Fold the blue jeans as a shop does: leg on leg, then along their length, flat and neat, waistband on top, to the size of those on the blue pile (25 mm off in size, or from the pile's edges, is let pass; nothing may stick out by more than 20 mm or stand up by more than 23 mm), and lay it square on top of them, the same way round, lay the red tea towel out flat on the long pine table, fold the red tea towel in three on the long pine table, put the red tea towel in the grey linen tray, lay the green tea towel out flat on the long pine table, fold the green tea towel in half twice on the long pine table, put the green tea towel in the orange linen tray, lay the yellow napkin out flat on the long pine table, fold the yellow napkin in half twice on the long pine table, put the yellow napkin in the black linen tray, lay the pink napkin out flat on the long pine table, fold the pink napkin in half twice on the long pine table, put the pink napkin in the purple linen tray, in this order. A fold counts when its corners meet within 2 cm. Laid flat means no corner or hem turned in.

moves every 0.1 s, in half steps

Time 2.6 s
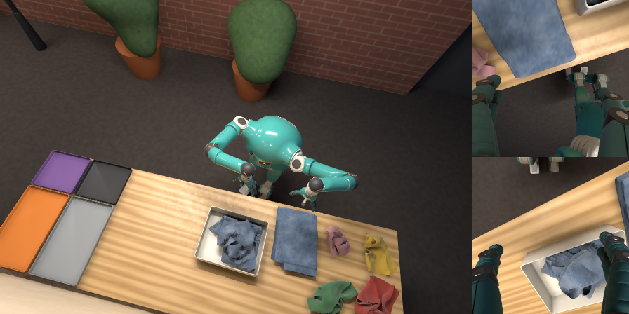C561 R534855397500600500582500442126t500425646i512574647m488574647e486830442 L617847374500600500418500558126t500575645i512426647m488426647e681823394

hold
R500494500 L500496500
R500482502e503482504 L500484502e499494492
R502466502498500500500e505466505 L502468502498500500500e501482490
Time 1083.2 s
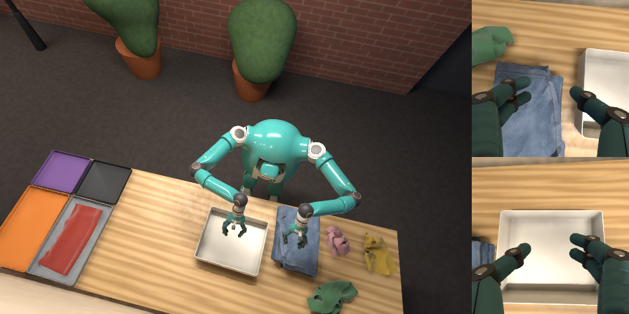C561 R520847327489586451402500522052t500465646i512534647m488534647e469814402 L599847315489587451402500521053t500535645i512465647m488466646e672813365

B500541500
B500540500
B500539501
B500539501
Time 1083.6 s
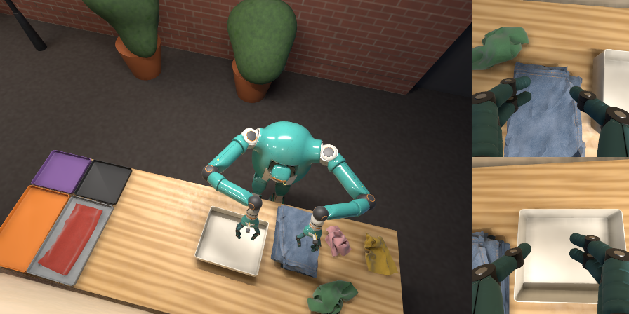C561 R538847323489586451402500522052t500465646i512534647m488534647e486814399 L616847311489587451402500521053t500535645i512465647m488466646e690813362

B501539501
B501539500
B500538500
B500537500
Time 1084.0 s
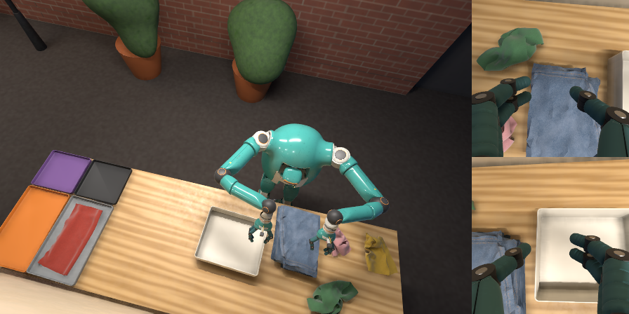C561 R554847319489587451402500522052t500465646i512534647m488534647e502814395 L633847307489587451402500521053t500535645i512465647m488466646e706813358

B500537501
B500536501
B500535501
B501535500
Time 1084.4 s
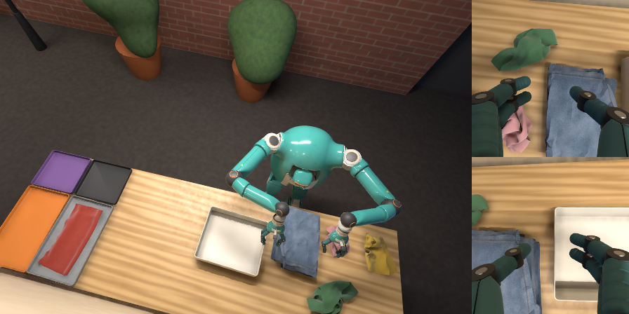C561 R570847316489586451402500521052t500465646i512534647m488534647e518814391 L648847304490587451402500521053t500535645i512465647m488466646e722813355

B501535500
B500534500
B500532501
B500531501
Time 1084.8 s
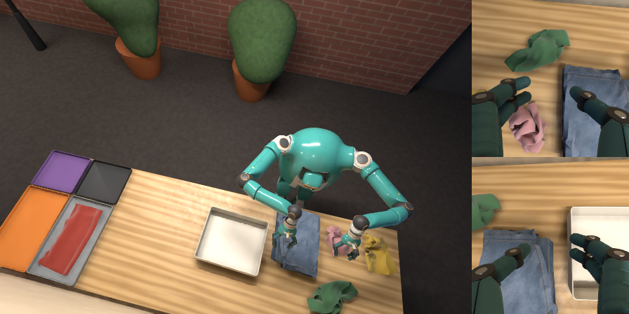C561 R584847313489586451402500521052t500465646i512534647m488534647e532814388 L663847301490587451402500521053t500535645i512465647m488466646e736813352

B500531500
B500530500
B501529500
B501529501
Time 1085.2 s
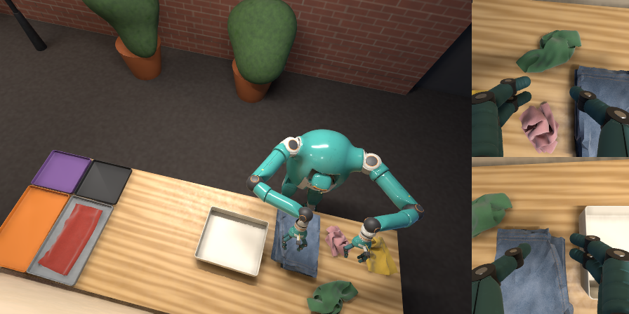C561 R597847310489586451402500521052t500465646i512534647m488534647e545814385 L676847298490587451402500521053t500535645i512465647m488466646e749813349

B500528501
B500526500
B500525500
B500524500
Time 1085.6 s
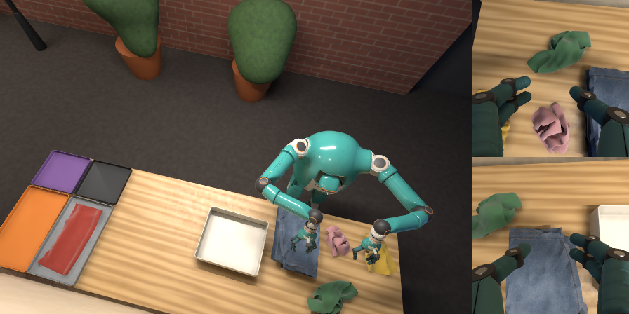C561 R608847307489586451402500521052t500465646i512534647m488534647e557814382 L687846296490587451402500521053t500535645i512465647m488466646e761813347

B500523500
B500522500
B500521501
B500520501
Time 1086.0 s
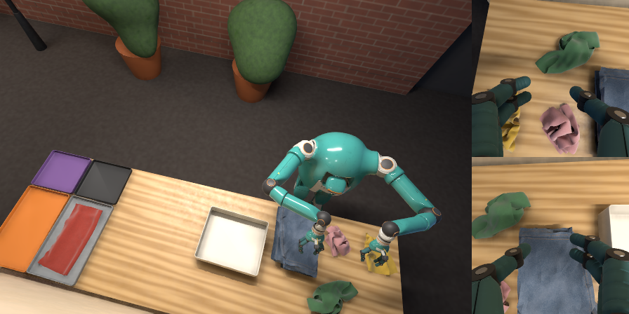C561 R618847305489586451402500521052t500465646i512534647m488534647e566814380 L696847294490587451402500520053t500535645i512465647m488466646e770813345

B500519500
B501518500
B501517500
B500515500
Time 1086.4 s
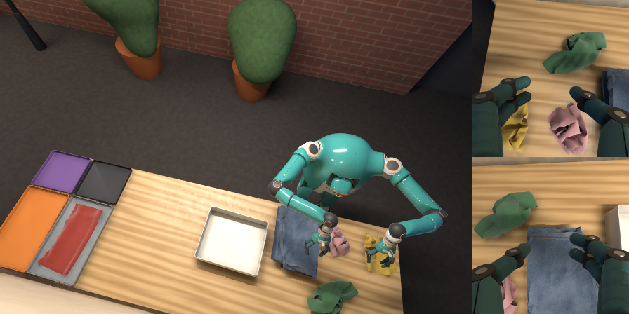C561 R625847303489586451402500521052t500465646i512534647m488534647e574814378 L704847292490587451402500520053t500535645i512465647m488466646e778813343

B500514500
B500513500
B500511500
B500510500
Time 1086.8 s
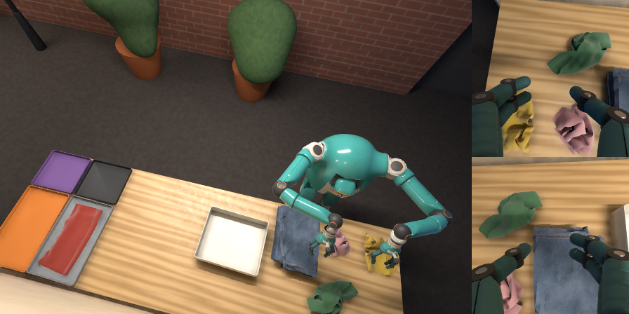C561 R630847303489586451402500521052t500465646i512534647m488534647e580814377 L709847291490587451402500520053t500535645i512465647m488466646e784813342

B500509501
B500508501
B500507500
B500505500
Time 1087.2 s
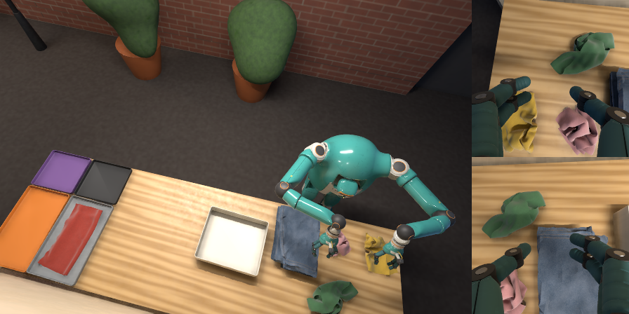C561 R634847302489586451402500521052t500465646i512534647m488534647e583814377 L712847291490587451402500520053t500535645i512465647m488466646e787813342

B500504500
hold
B500502500
hold
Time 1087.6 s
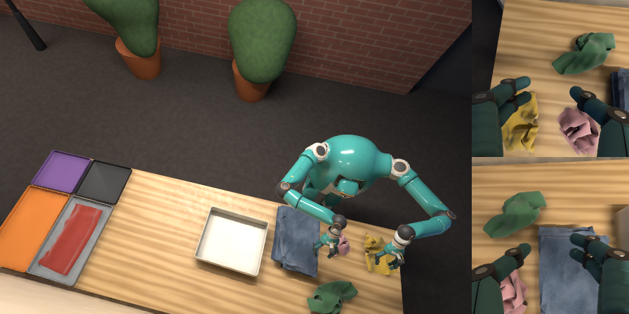C561 R635847302489586451402500521052t500465646i512534647m488534647e584814376 L713847290490587451402500520053t500535645i512465647m488466646e788813341

hold
hold
hold
E505505
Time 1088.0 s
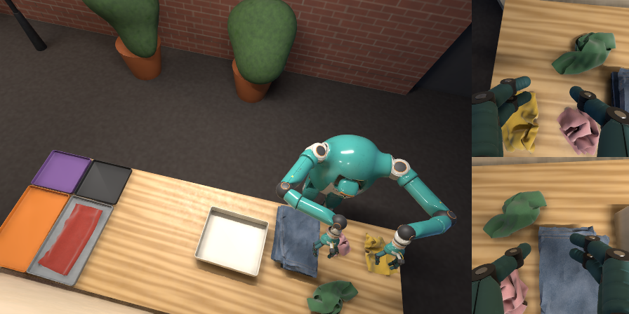C561 R635847302489586451402500521052t500465646i512534647m488534647e584814376 L713847290490587451402500520053t500535645i512465647m488466646e789813341

E516517
E525526
E523523
hold
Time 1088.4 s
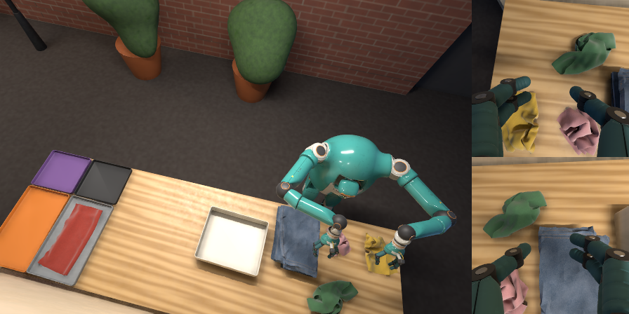C561 R635847302489586451402500521052t500465646i512534647m488534647e585814376 L713847290490587451402500520053t500535645i512465647m488466646e789813341

hold
hold
hold
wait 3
B506503498
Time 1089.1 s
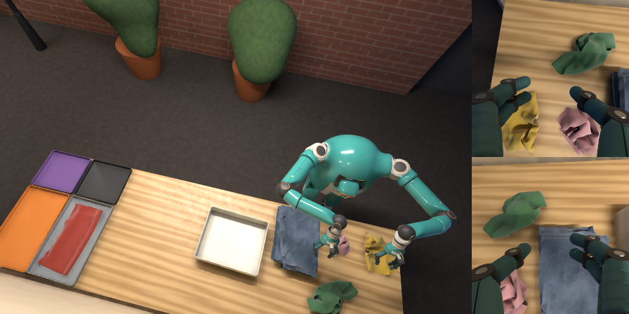C561 R635847302489586451402500521052t500465646i512534647m488534647e585814376 L713847290490587451402500520053t500535645i512465647m488466646e789813341

B518509493
B528514490
B529514490
B520510493
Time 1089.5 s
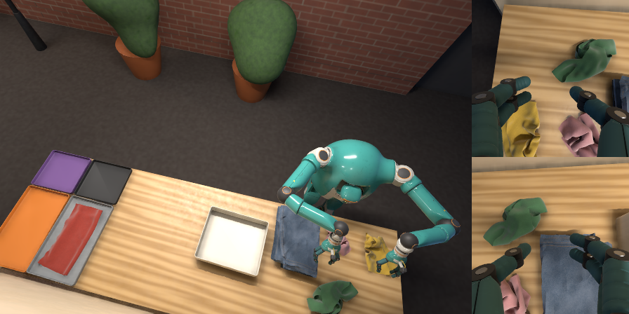C561 R635848292488587451403500523052t500465646i512534647m488534647e586814369 L713847279489587452403500522053t500535645i512465647m488466646e789813329

hold
hold
hold
hold
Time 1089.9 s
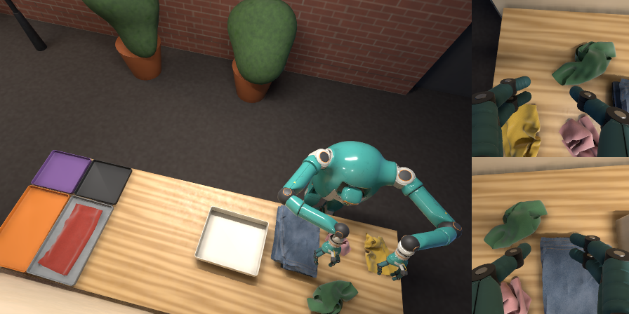C561 R634846292488586451403500524052t500465646i512534647m488534647e586814367 L712846278488586451403500523053t500535645i512465647m488466646e789813326

hold
hold
hold
hold
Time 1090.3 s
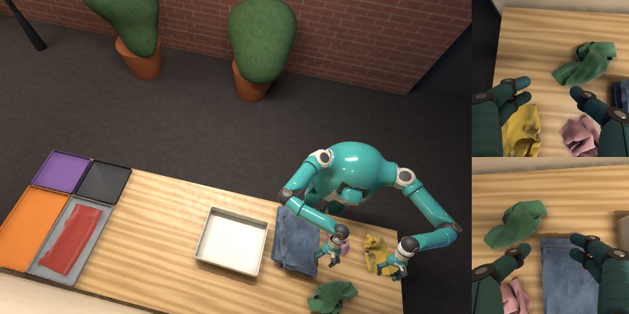C561 R634847291488586451403500524052t500465646i512534647m488534647e586814367 L713846278488587451403500523053t500535645i512465647m488466646e789813326

hold
hold
R503510493500498500500 L495512495500502500500
R505522488500496500500 L489528490500506500500
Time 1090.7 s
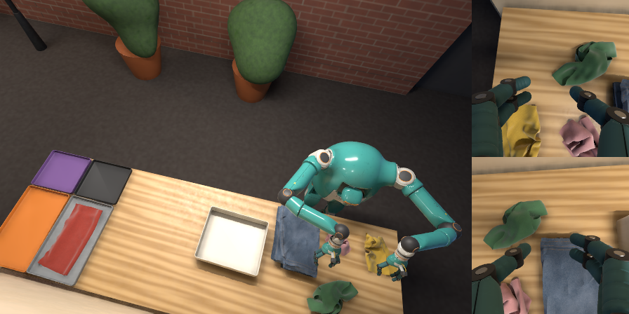C561 R634848291488586451403500523052t500465646i512534647m488534647e586814367 L712847277488587451403500524053t500535645i512465647m488466646e789814326

R505540478500494500500 L484550483500510500500
R507554468500492500500 L478564476500512500500
R510560463500490500500 L473572473500514500500
R512560464500490500500 L473572473500514500500
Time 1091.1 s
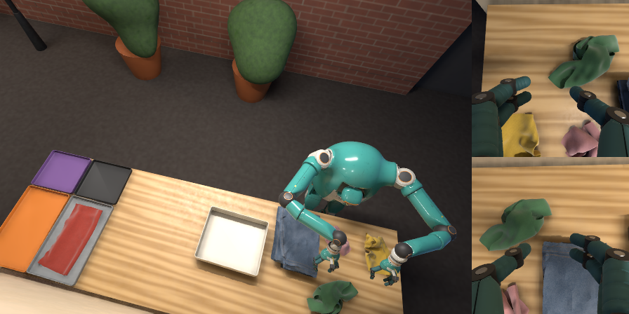C561 R636858284491587451402500517052t500465646i512534647m488534647e589820365 L708860272484587453405500532053t500535645i512465647m488466646e786820325

R516560465500490500500 L474570475498514500500
R516560463498490499500 L474568475498514500500
R512560464498490499500 L476568477500514500500
R508558465500490500500 L478566478500514500500
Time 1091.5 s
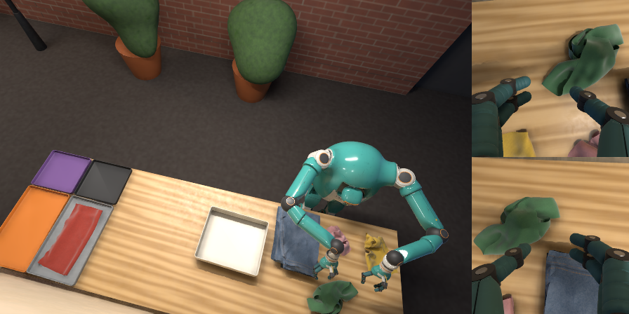C561 R639871277495587450401500510052t500465646i512534647m488534647e593827362 L702875267480587455409500542053t500535645i512465647m488466646e782829324

R506546474500492500500 L484554483500512500500
R504530481 L487536489499508502500
R500514490498498500500 L493518496
L498506499
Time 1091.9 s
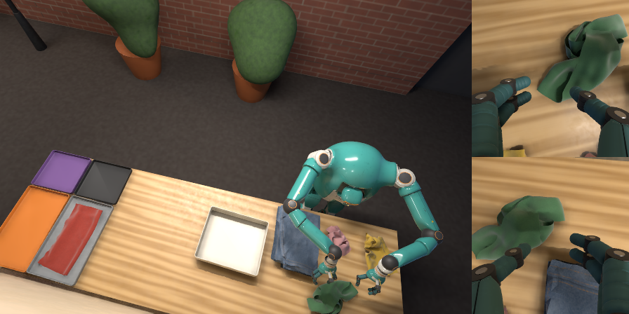C561 R640879272497587450400500506052t500465646i512534647m488534647e596830360 L699884265476586456412500547053t500535645i512465647m488466646e780833323

hold
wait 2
L500500500
R500500502
L500502502
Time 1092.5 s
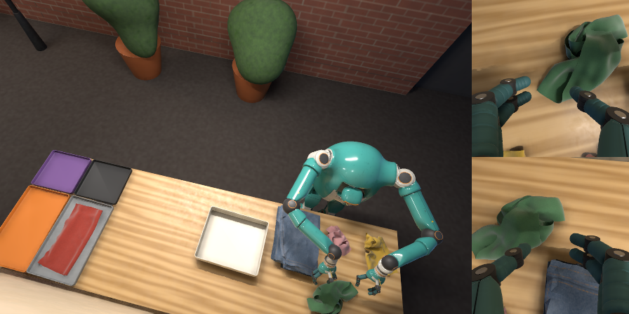C561 R640879272497586450400500506052t500465646i512534647m488534647e596830360 L699884264476586456412500547053t500535645i512465647m488466646e780833323

hold
hold
hold
R496494511498496500500t500505500i500495500m500495500 L500506498503498497500
R491488525496494499500 L500514498507494496500
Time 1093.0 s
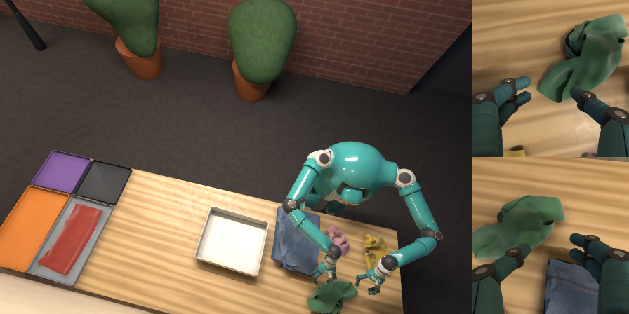C561 R640878273497586449400500505051t500465646i512534647m488534647e594830361 L699885264477587456412500547053t500535645i512465647m488466646e779833323

R483478539494490499500t500505500i500495500m500495500 L499524496513490495500
R476472553492486500500t500504499i500497499 L499534496519486493500
R470466565489482498500t500510497i500492498m500493498 L499542496522482491500
R466460574487480497500t500503499i500497499m500497499 L499546496524480490500
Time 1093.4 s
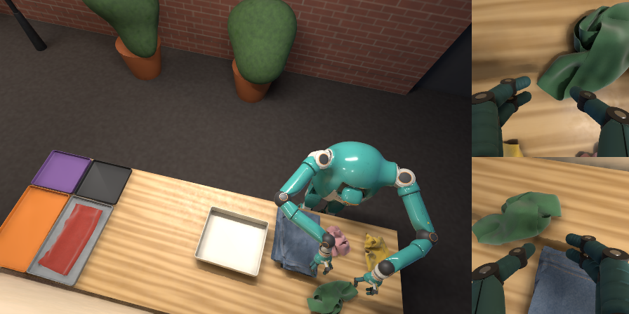C561 R635872284503583444400500495038t500472645i512528646m488528646e582828371 L699892264485593466407499537053t500535645i512465647m488466646e772835322

R462458575485478499500t500499501i500500501m500499500 L501546494526478490500
R462458573485476499500m500502501 L503544493526480490500
R461460569487474497500i500502501 L501542496521486493500
R462464565486470495500 L501540496515492494500
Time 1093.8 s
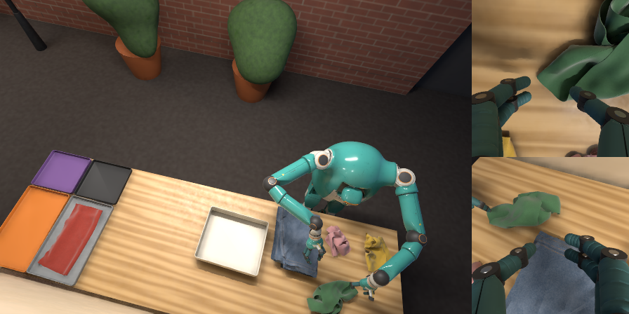C561 R627863300514576436403500478038t500472646i512527647m488527646e568823391 L699902263495598483403500524053t500535645i512465647m488466646e759838321

R461466563486468493500 L501540496511498495500
R462468558486468493500 L501538498510500498500
R465474552488472495500 L501532498508500498500
R471480542488476495500 L500524498506500499500
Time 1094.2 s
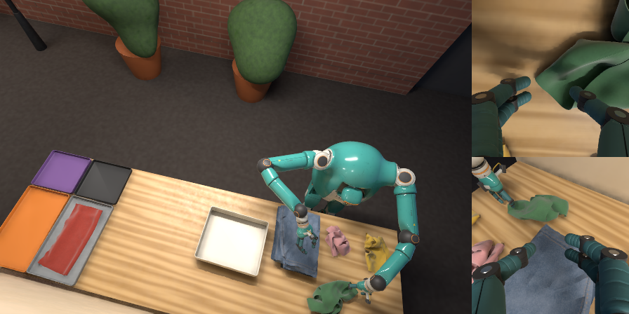C561 R620856312532568434410500456039t500471646i512528647m488527647e561815414 L700910263498600491403500523053t500535645i512465647m488466646e752841322

R478486528491482496500 L500516498504500499500
R483492516495488497500 L500510500
R491496506498494499500
hold
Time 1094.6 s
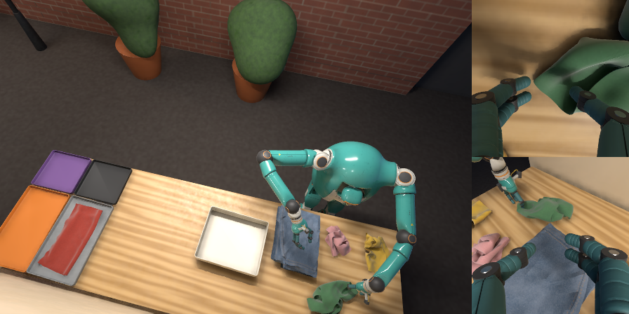C561 R616854317540564435415500448039t500471646i512528647m488527647e560811422 L700912263498600493403500523053t500535645i512465647m488466646e750842322

hold
hold
L500502500
L500504498
L500506498
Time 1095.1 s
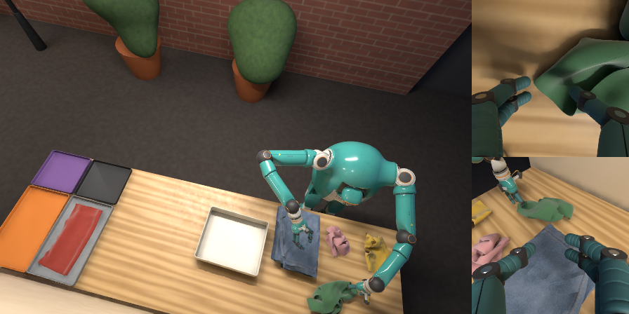C561 R616854317540564434415500448039t500471646i512528647m488527647e560811422 L700913262498600493403500523053t500535645i512465647m488466646e749842322

L498506500
L500508500
L500508500
L500508500
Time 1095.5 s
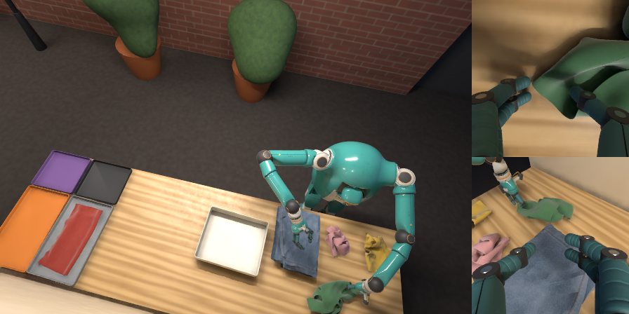C561 R616854317540564435415500448039t500471646i512528647m488527647e560811422 L699914262498600493403500523053t500535645i512465647m488466646e749843322

L500506500
L502504500
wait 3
L500502500
L500504500
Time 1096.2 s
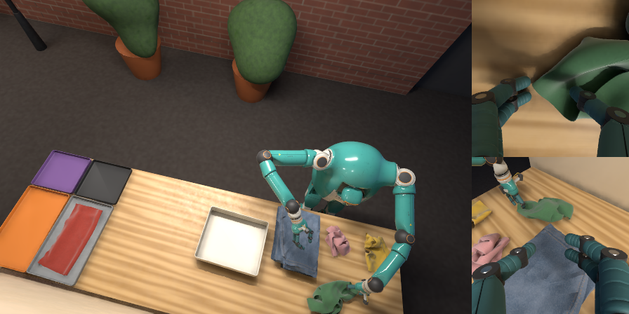C561 R616854317540564434415500448039t500471646i512528647m488527647e560811422 L700915262498600493403500523053t500535645i512465647m488466646e748843322

L500508500
hold
L498508500m500499501
hold
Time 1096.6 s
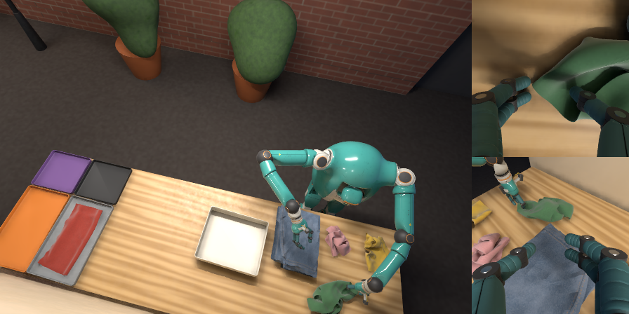C561 R616854317540564435415500448039t500471646i512528647m488527647e560811422 L700915262499600493403501523053t500535645i512465647m488466646e748843323

hold
hold
Lt500495500i500505500m500504501
L500506500
Li500505500
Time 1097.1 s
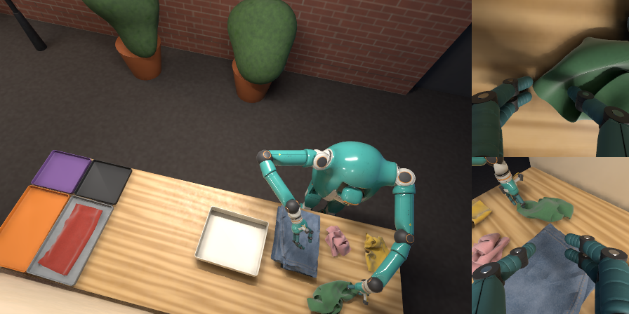C561 R616854317540564435415500448039t500471646i512528647m488527647e560811422 L700915262499600493403501523047t500532645i512469647m488467646e748843322

Lt500496501i500506500m500504501
Lt500496500m500504500
Lt500495500i500506499m500505500
L498506500t500494500i500506500
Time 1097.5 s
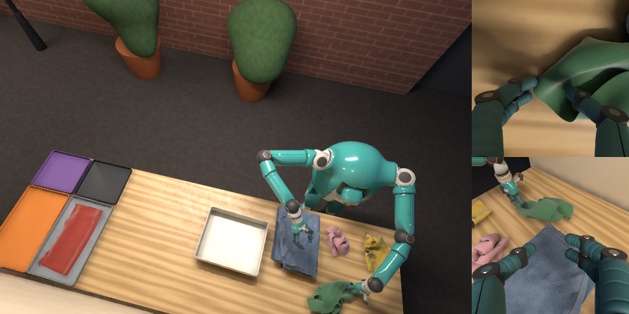C561 R616854317540564435415500448039t500471646i512528647m488527647e560811422 L700915262499600493403501523039t500528645i512475647m488468646e748843322

Li500505500
L498506500t500495500i500505500
Lt500495500i500505500m500499500
Lt500494500i500505500m500499500
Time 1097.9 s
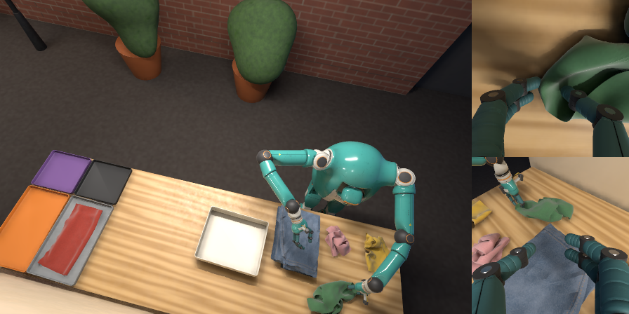C561 R616854317540564434415500448039t500471646i512528647m488527647e560811422 L700915262499600493403500523031t500522646i512481647m488469646e748843322

Lt500495500i500505500
L500508500t500494500i500505500
Lt500494500i500505500
Lt500494500i500505500m500500501
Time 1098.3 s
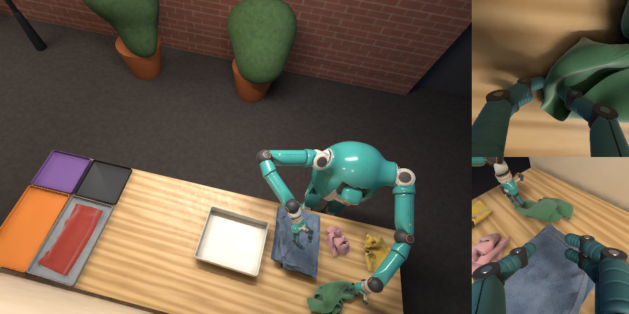C561 R616854317540564434415500448039t500471646i512528647m488527647e560811422 L699915262498600493403500523024t500517646i512486647m488468646e748843322

Lt500494500i500506500
Lt500494500i500506500
Lt500494499i500506499
Lt500493499i500506499
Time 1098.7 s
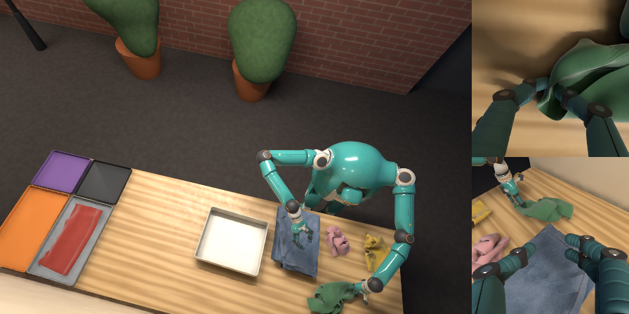C561 R616854317540564434415500448039t500471646i512528647m488527647e560811422 L699915262498600493403500523014t500511646i512492647m488468646e748843322

Lt500494499i500506500
Lt500495500m500499500
L500506500t500495500i500506500
Lt500494500
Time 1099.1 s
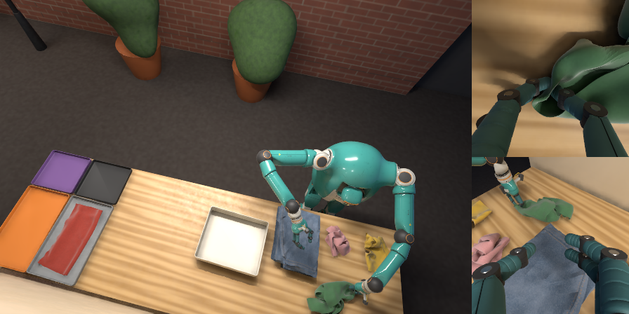C561 R616854317540564434415500448039t500471646i512528647m488527647e560811422 L699915262498600493403500523009t500507646i512494648m488468646e747843322

L502508500t500498499i500504498m500501500
Lt500488494i500512494m500509499
Lt500479488i500520490m500517497
Lt500473483i500525486m500522494
L502506501i500525487m500516495
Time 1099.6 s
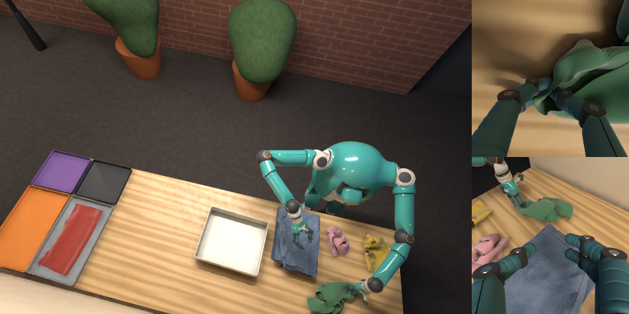C561 R616854317540564434415500448039t500471646i512528647m488527647e560811422 L699915262498600493403500523000t500505645i512494648m488481644e748843322

Lt500474484i500526487
L502508501502500500500m500506498
hold
Lm500506498
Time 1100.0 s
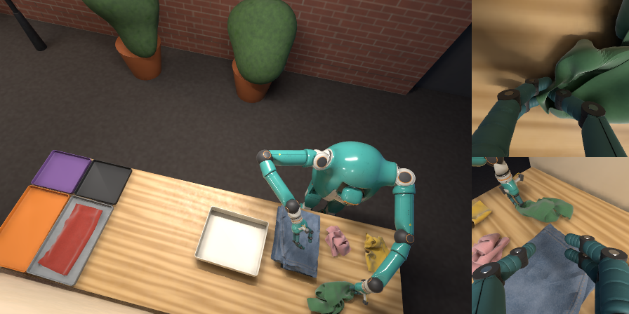C561 R616854317540564434415500448039t500471646i512528647m488527647e560811422 L699915262498600493403500523000t500503644i512494648m488485643e748843322

hold
hold
L502496500
L502482500
L502458500498500500500i500527486
